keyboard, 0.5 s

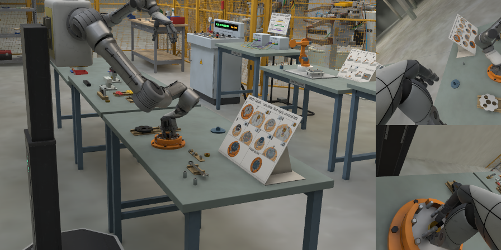R -83 703 2209, -3 100 1, -80 -3 61, 11, tips 15 31 134, 16 68 135, 7 47 73, -11 45 65. L -129 277 2575, 0 100 0, -89 0 46, 104, tips 9 10 133, 25 -112 135, 6 -113 135, -11 -113 131. Base. Camera 743, 0 28 96, 100 -2 0

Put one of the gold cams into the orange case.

R> z2 thumb 1 -6 1 index -1 7 2
